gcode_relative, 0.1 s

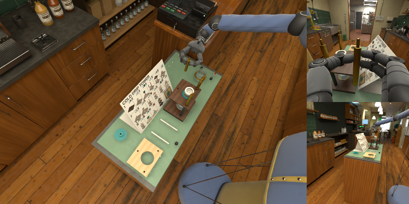R 744 -367 1157, -9 98 -20, 100 9 -1, 14, tips 0 -21 158, 15 16 160, -15 16 160. Base. Camera 583 354 1910, 21 -43 -88, -83 -56 8

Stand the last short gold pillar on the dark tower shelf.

G91 G1 X-1.5 Y9.7 Z3.9 A2.8 B0.1 C0.4 S0.2
